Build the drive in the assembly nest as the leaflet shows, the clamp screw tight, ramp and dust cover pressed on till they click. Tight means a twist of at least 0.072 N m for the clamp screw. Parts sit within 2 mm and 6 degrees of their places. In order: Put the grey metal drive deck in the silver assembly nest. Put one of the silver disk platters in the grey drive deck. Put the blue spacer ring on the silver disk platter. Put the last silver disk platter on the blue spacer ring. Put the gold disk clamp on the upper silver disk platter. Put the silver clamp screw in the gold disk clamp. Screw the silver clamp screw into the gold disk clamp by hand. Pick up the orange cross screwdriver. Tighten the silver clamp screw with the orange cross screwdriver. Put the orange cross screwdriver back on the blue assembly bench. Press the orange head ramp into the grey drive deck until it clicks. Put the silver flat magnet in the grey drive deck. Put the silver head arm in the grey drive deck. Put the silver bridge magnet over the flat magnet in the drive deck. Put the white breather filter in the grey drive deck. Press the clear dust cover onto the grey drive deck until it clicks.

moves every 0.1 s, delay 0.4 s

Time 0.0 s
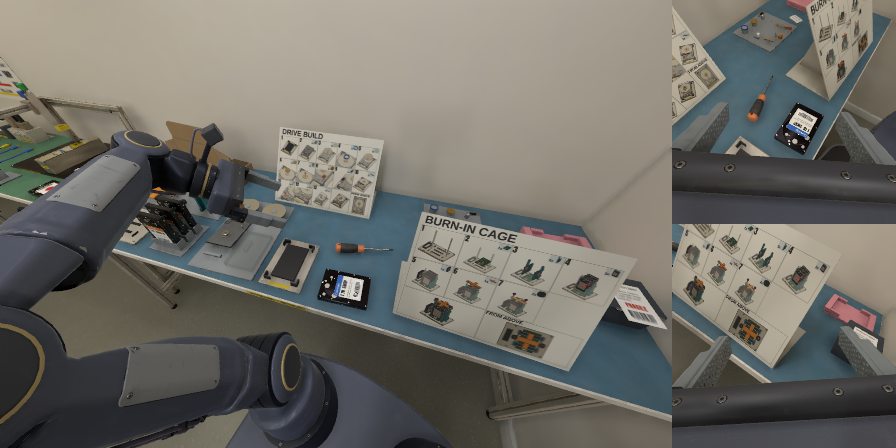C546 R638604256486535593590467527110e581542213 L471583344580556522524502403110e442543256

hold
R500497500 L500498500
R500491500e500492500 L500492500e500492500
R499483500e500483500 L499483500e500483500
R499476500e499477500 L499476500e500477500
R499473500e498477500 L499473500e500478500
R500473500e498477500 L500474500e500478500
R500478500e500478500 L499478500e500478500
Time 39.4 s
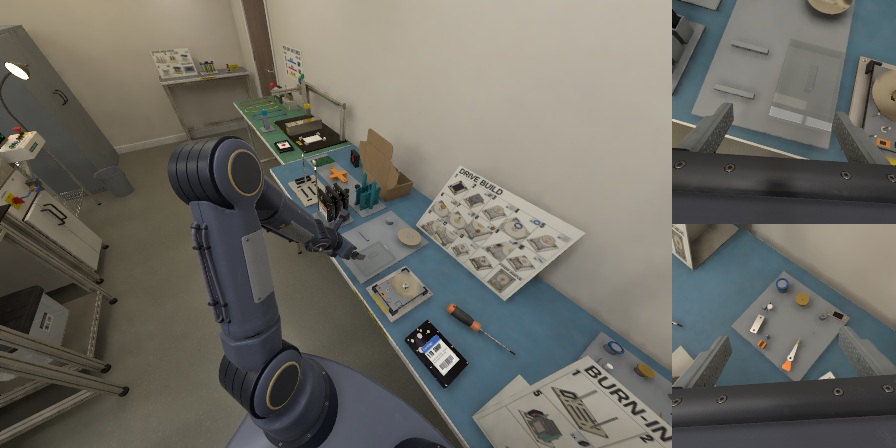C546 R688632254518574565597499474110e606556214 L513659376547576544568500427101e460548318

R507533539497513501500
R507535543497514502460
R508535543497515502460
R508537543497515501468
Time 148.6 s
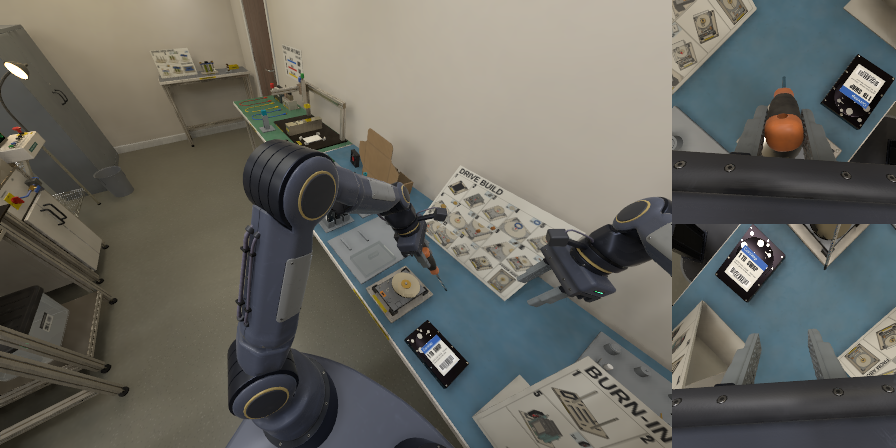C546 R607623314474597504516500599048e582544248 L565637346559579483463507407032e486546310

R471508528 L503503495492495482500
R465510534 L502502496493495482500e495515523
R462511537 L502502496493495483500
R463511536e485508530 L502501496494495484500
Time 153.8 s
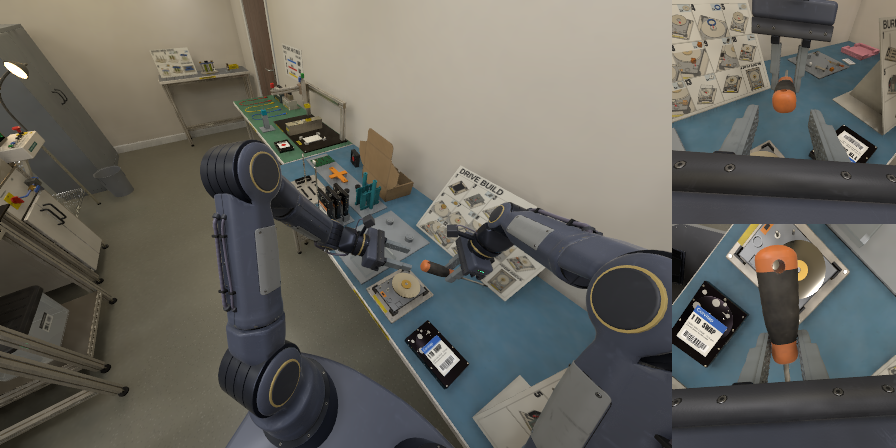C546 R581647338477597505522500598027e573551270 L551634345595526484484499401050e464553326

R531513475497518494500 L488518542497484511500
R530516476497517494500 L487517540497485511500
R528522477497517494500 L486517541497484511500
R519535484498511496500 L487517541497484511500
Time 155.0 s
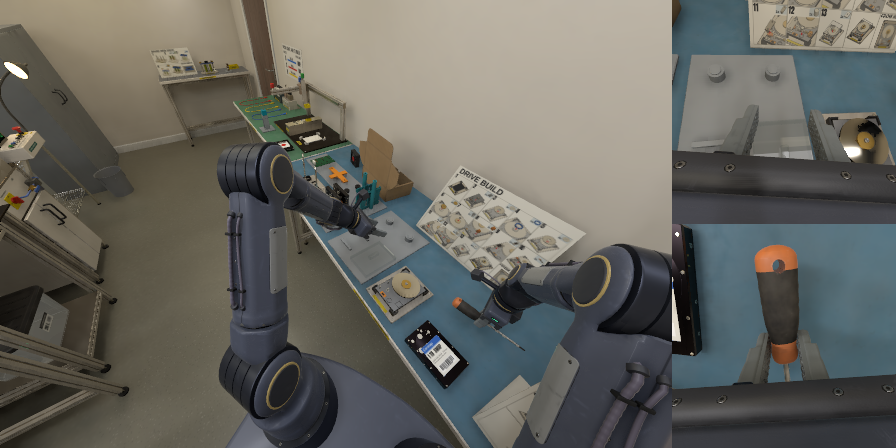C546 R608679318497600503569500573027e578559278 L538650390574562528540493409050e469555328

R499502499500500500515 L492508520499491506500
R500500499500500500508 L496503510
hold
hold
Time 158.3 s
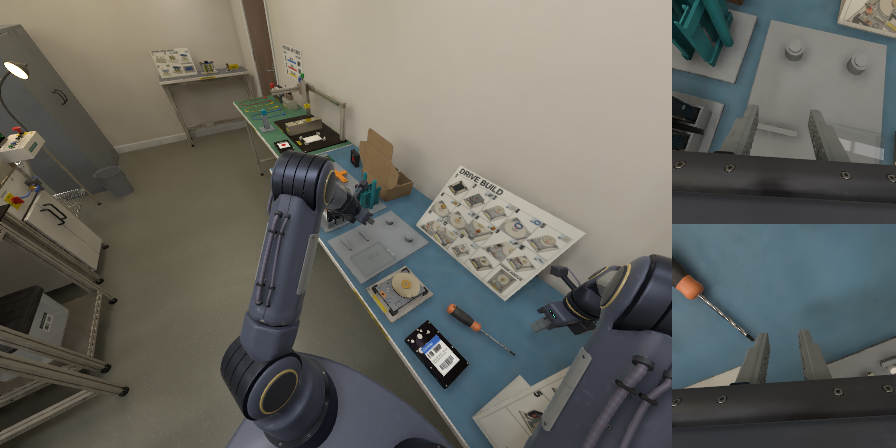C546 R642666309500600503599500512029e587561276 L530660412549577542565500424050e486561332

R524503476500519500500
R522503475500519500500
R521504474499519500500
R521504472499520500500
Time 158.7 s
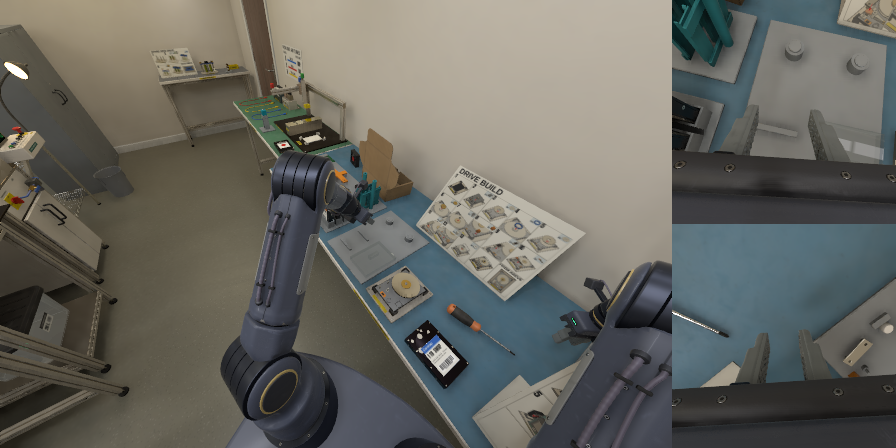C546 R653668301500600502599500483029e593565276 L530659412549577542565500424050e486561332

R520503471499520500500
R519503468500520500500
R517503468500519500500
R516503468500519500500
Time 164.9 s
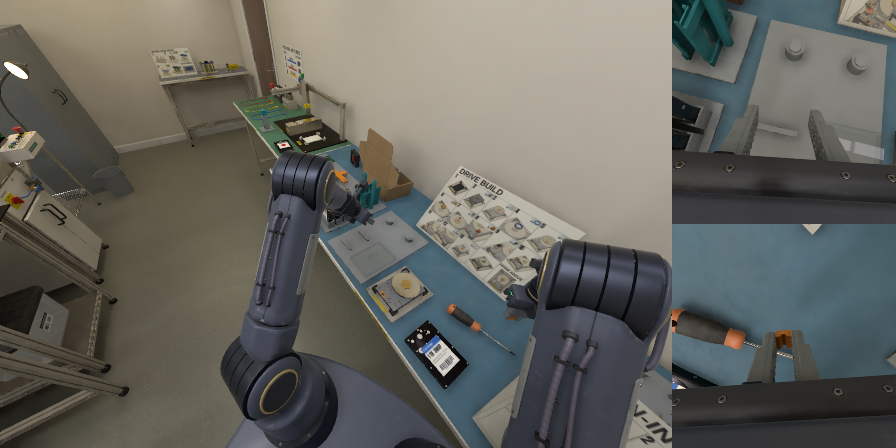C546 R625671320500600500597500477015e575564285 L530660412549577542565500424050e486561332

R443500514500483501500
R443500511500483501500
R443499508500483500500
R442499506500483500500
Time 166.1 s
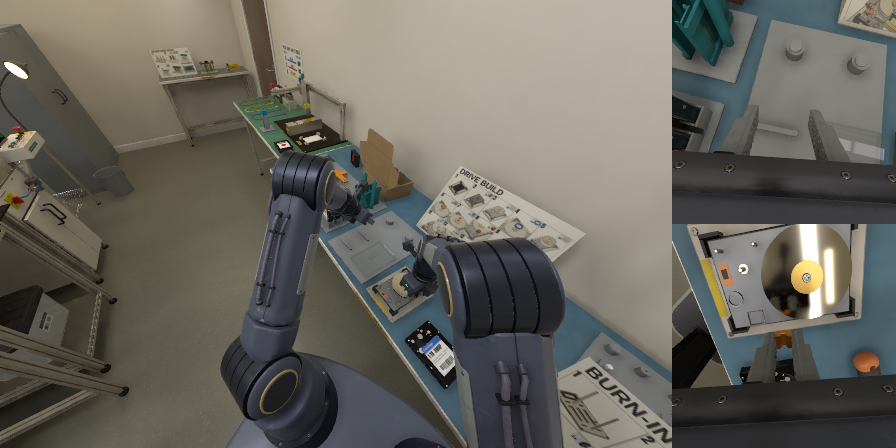C546 R557672335500600499589500546015e540559282 L531660412549577542565500424050e486561332

hold
hold
hold
hold
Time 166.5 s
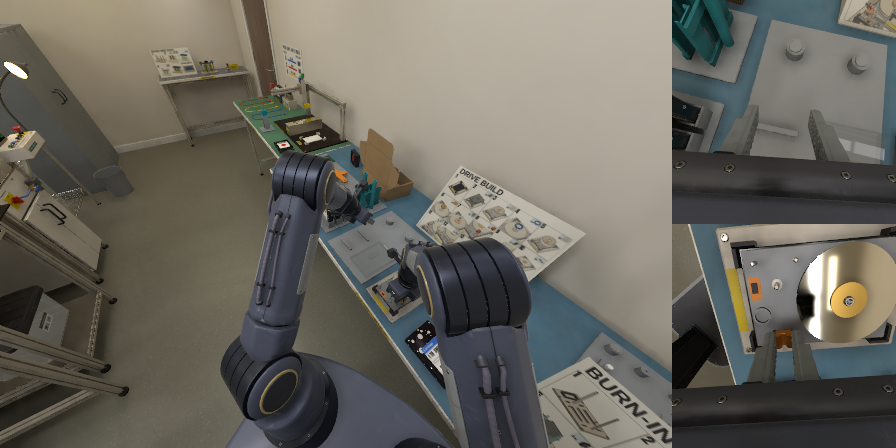C546 R551679335500600500586500551015e536562284 L531660412549577542565500424050e486561332

R501499498
R502499498
hold
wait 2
R499500496
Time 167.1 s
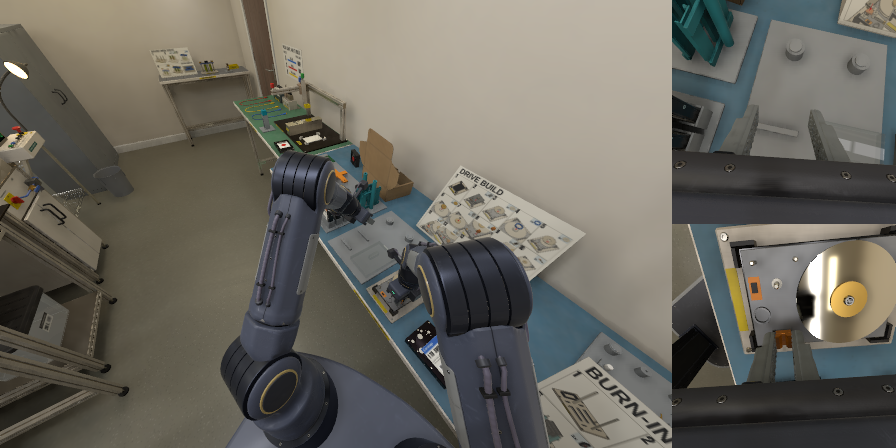C546 R551679335500600500586500551015e536562284 L531660412549577542565500424050e486561332

R499500495
R499501496
R500502498
R500504499
R500505499
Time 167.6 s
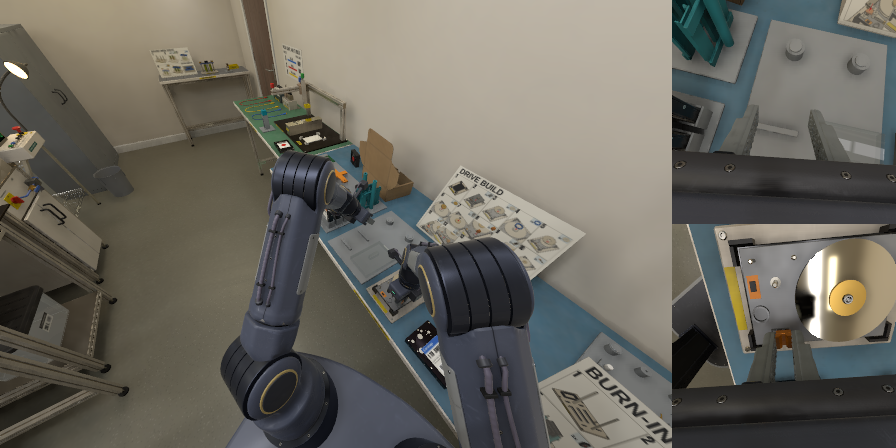C546 R552679335500600500586500551015e537562284 L531660412549577542565500424050e486561332

R500506499
R500507499500500500500
hold
hold
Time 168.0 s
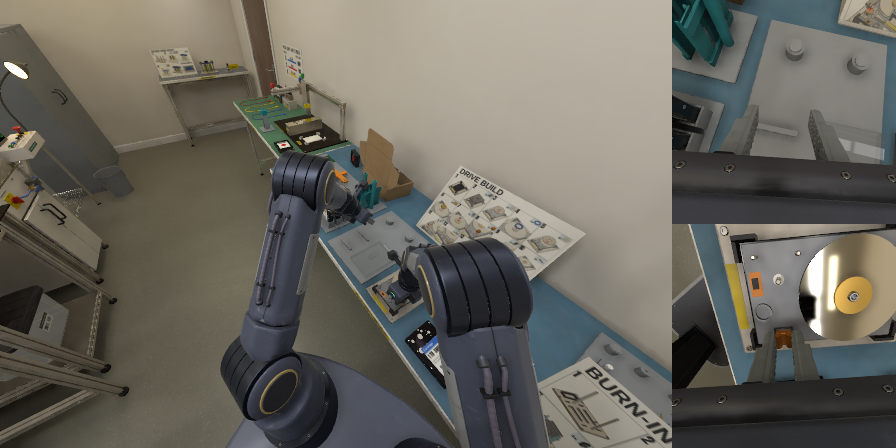C546 R551680334500600500586500551015e536562284 L531660412549577542565500424050e486561332

R500502499
R500498498
R500497498
hold
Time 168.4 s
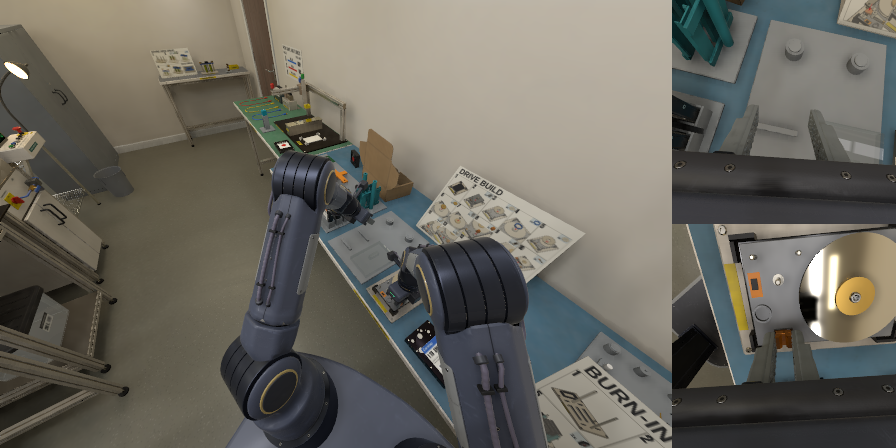C546 R552681334500600500586500551015e537563285 L531660412549576542565500424050e487561332

hold
hold
R500498499
hold
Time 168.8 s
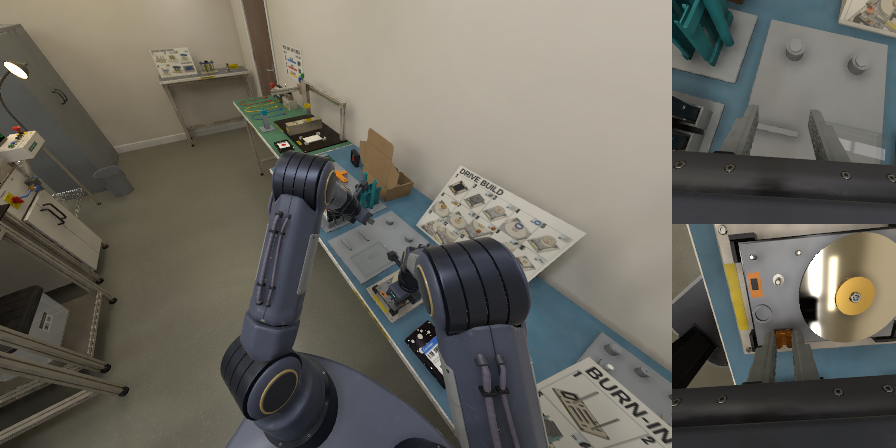C546 R551680333500600500586500551015e536562284 L531660412549577542565500424050e486561332

R500499499
R500502499
R500505499
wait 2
R500502499
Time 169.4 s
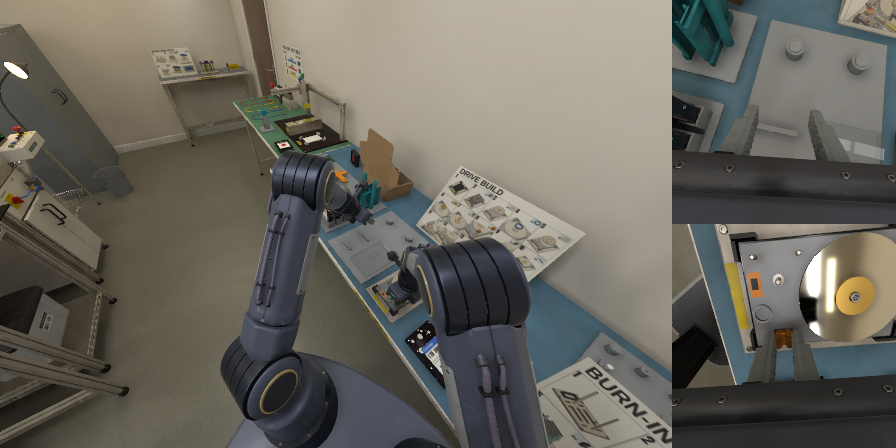C546 R551680333500600500586500551015e536562284 L531660412549577542565500424050e486561332

R500501499
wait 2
R500500499500500500515
R500500499500500500507
hold
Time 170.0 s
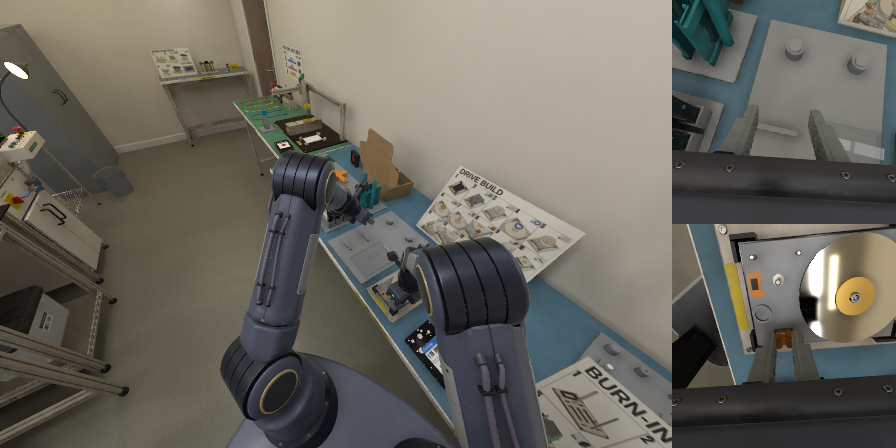C546 R551681334500600500586500551015e536562285 L531660412549577542565500424050e486561332

hold
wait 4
R501494498
R502487498500500500536
R508480498501502500500
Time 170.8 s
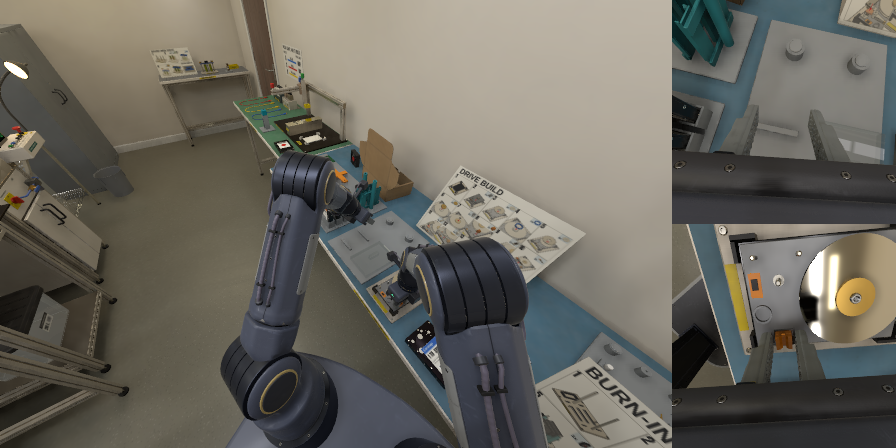C546 R551681334500600500586500551022e536562284 L531660412549577542565500424050e486561332

R517478497502504501500
R534484496503507502500
R549493494503510502500
R558499492504512502500
R559500492505513502500
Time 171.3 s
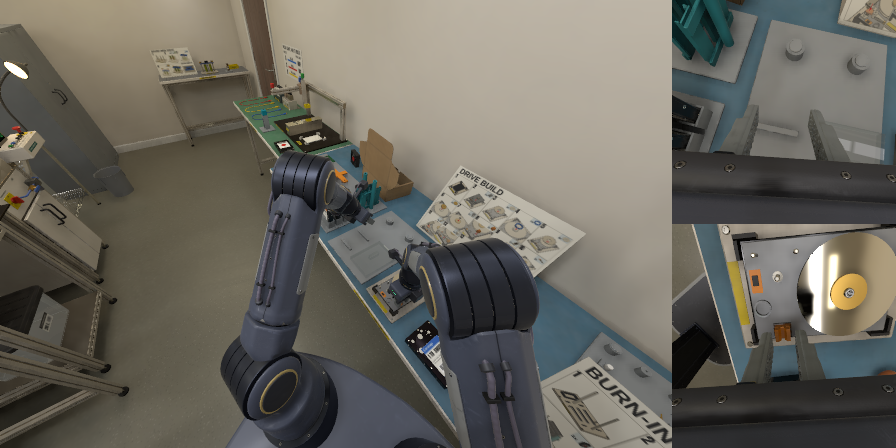C546 R553676333500600500587500550022e537560282 L531660412549576542565500424050e486561332

R558499491505513501500
R558499490505512501500
R558499489506512501500
R557499488506513501500
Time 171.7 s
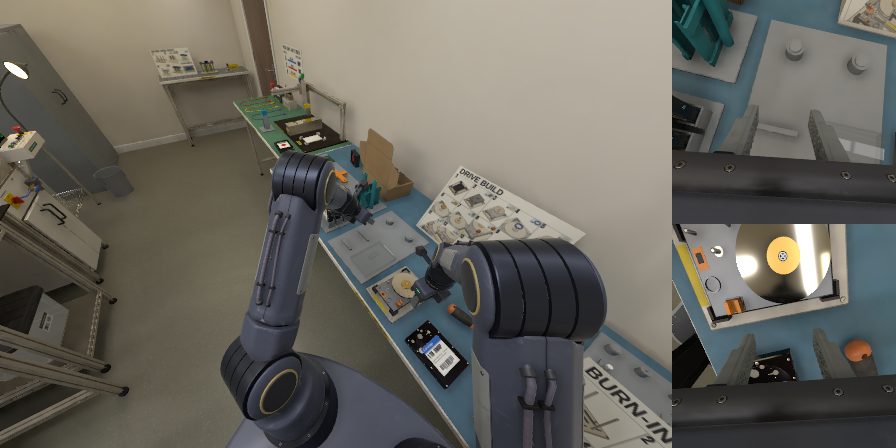C546 R570672332498600505592500539058e548556280 L531660412549577542565500424050e486561332

R556499487505513500500
R557499486505513500500
R558499484505512500500
R557499483506512500500
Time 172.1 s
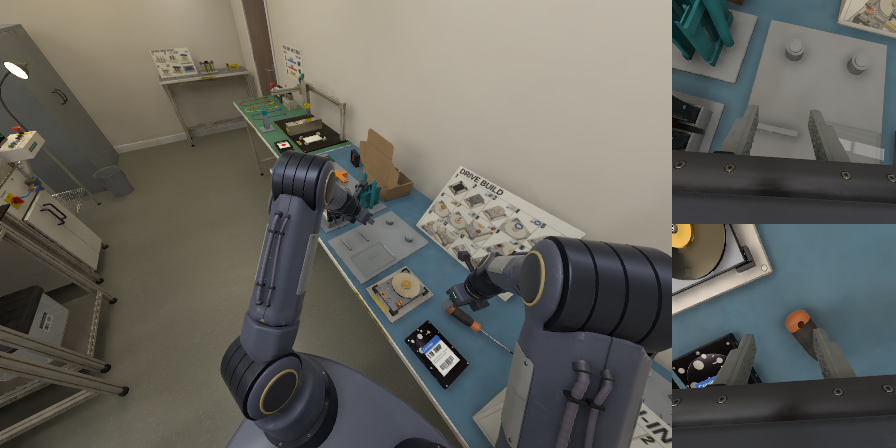C546 R594672328497599513598500522058e564555279 L530660412549576542565500424050e486561332

R555498482506513500500
R556498480505513499500
R556499479505513499500
R555499479505513499500
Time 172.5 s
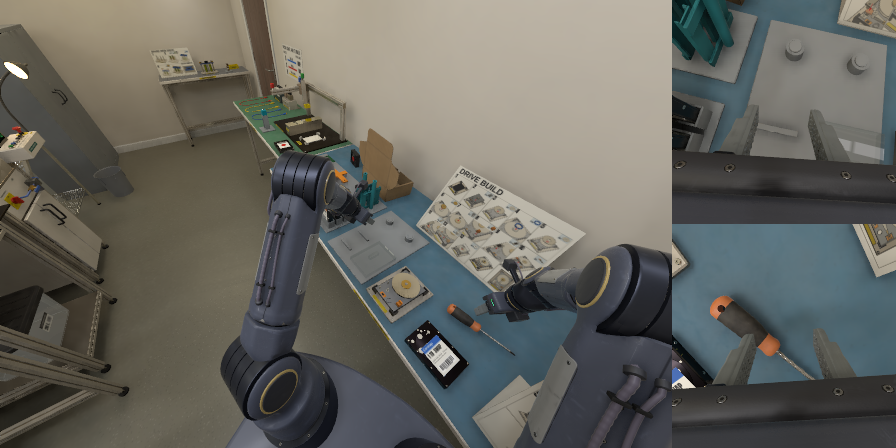C546 R614672323499598519600500506058e578556275 L530660412549577542565500424050e486561332

R555498478506513499500
R553498477506512498500
R553499475505513498500
R553499474505513498500
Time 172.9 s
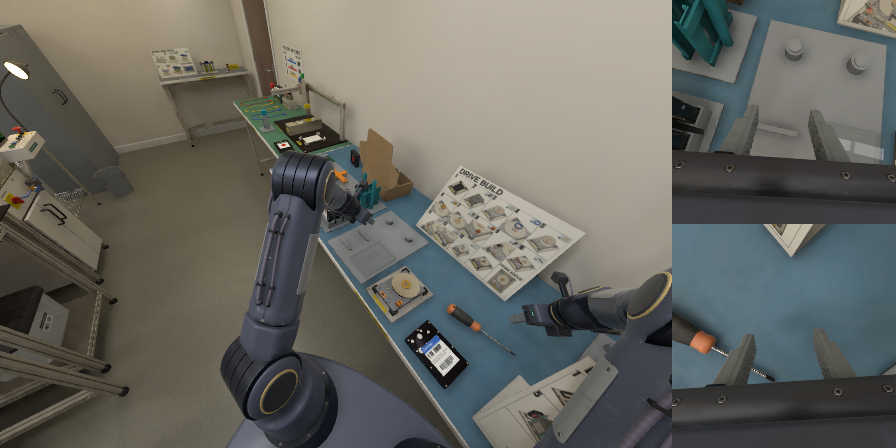C546 R640672315504596527599500486058e591559271 L530660412549577542565500424050e486561332

R552499473505512498500
R552498471505512497500
R551498470505513497500
R550498470505513497500
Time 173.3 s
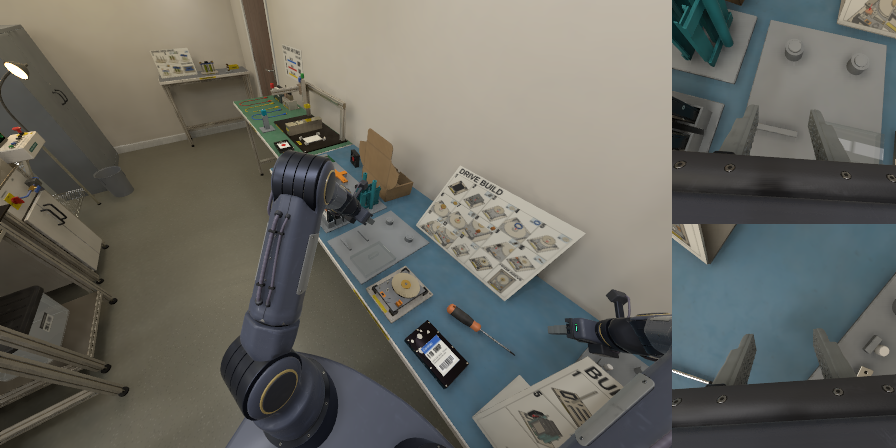C546 R662672306511594533595500468058e602563265 L530660412549577542565500424050e486561332

R550498469504513497500
R549498468504512496500
R548498467504512496500
R547498466504512496500
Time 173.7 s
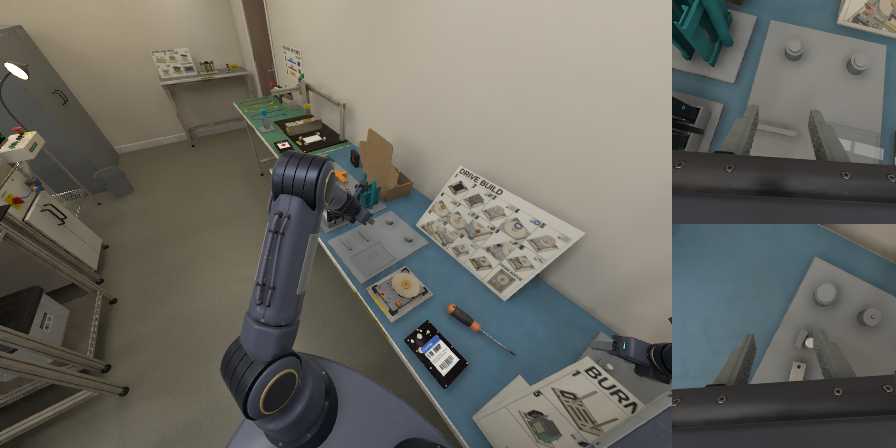C546 R684671294520591536588500452058e612569260 L530660412549577542565500424050e486561332

R546499466504512496500
R543500467504512496500
R530507476503508497500
R517513486502505498500
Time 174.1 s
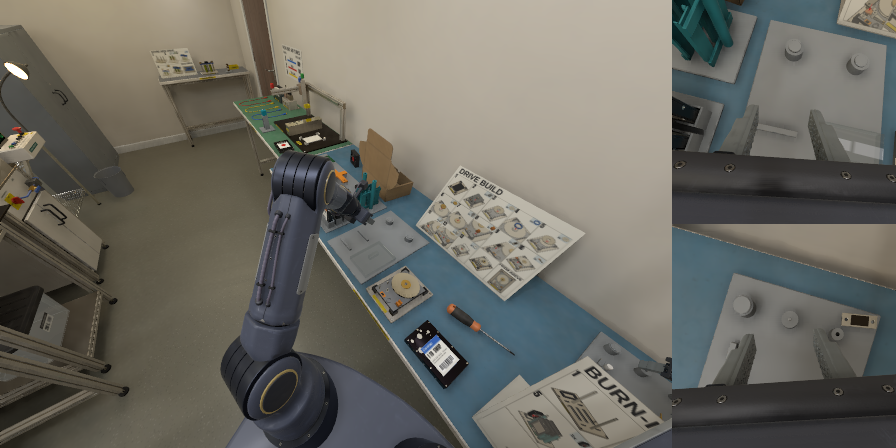C546 R702671283529588537579500439058e620577255 L530660412549577542565500424050e486561332

R506512495
hold
hold
hold
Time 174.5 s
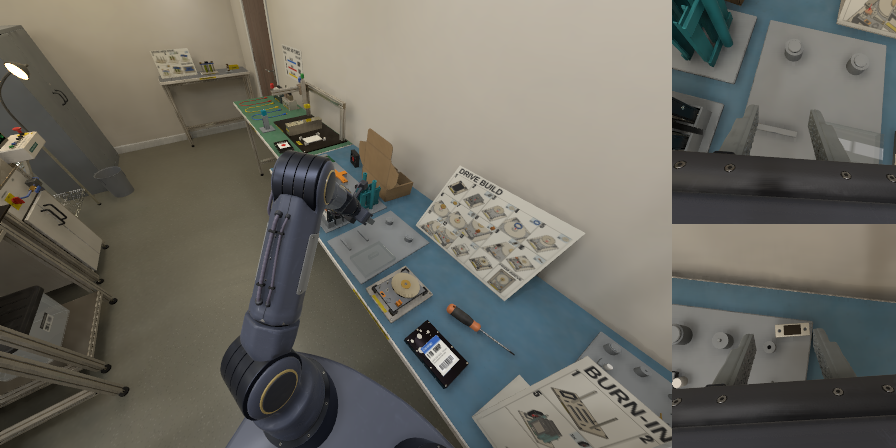C546 R722672269540584536567500426058e628587249 L530660412549577542565500424050e486561332

hold
hold
R497498501
hold
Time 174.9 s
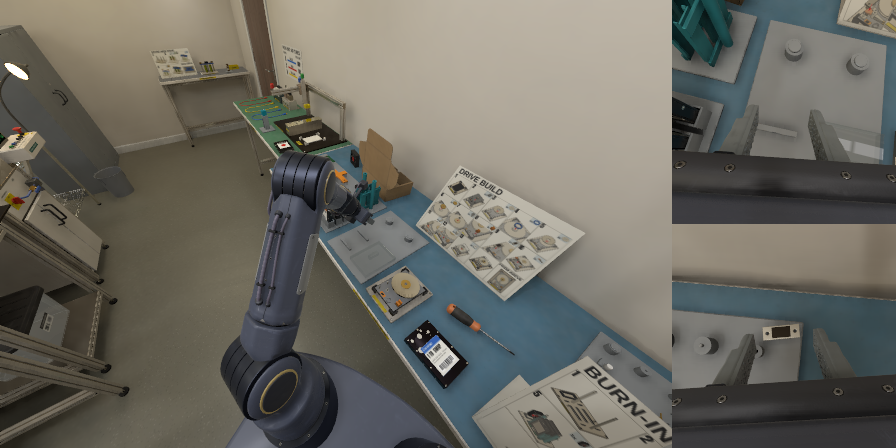C546 R724676268541584536566500425058e630590248 L530660412549577542565500424050e486561332

hold
hold
R504505506
R508512511500499500500
R508518511
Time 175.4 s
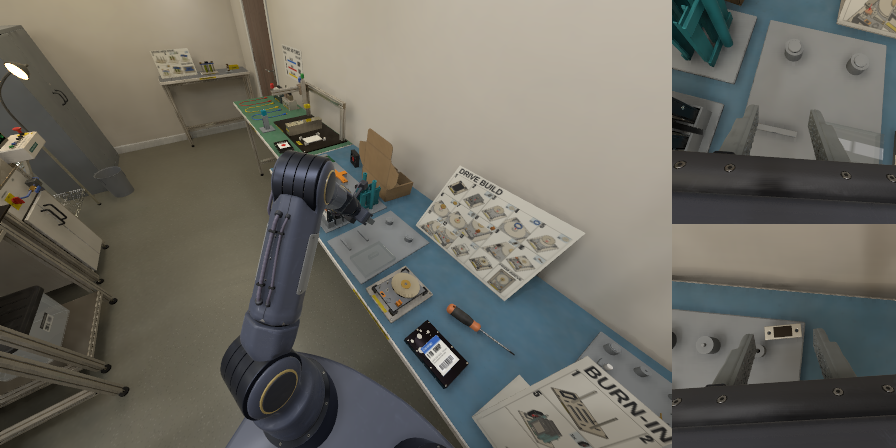C546 R723675268541584536566500425058e629590248 L530660412549577542565500424050e486561332

R505519506
R502516503
R500512501
R499506500
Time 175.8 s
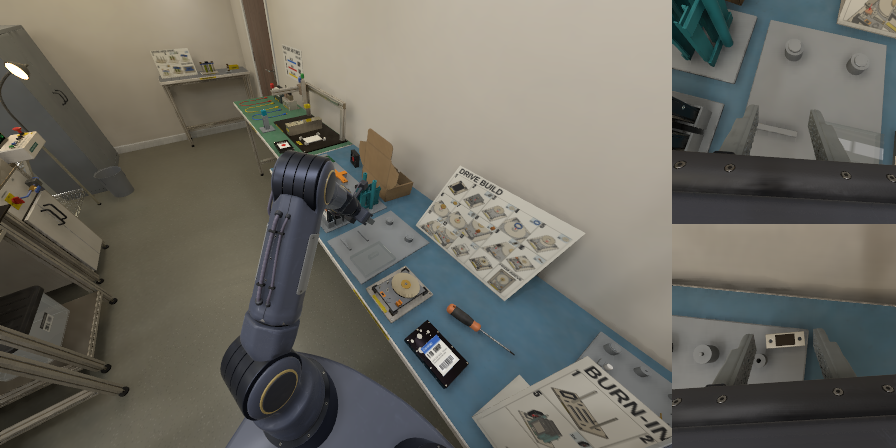C546 R725679271540584536566500425058e630594249 L530660412549577542565500424050e486561332

hold
hold
R499499499499500500478
hold
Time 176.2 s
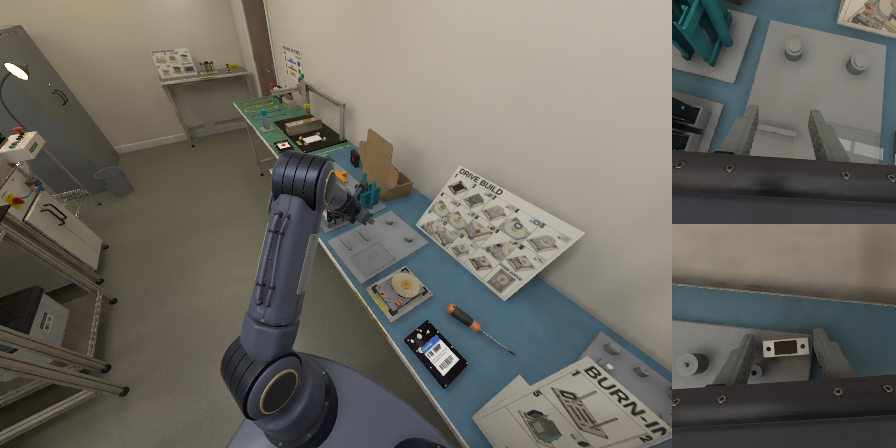C546 R727686272540584536566501425058e632601249 L530660412549577542565500424050e486561332

hold
hold
hold
hold
hold
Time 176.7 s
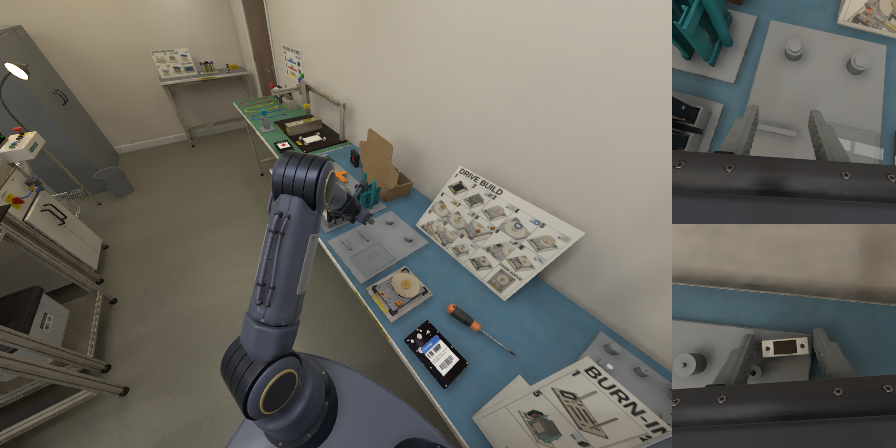C546 R727686272540584536566500425058e633601250 L530660412549577542565500424050e486561332

hold
R499490499
R499480499
R499470500
R497469501
R498473500
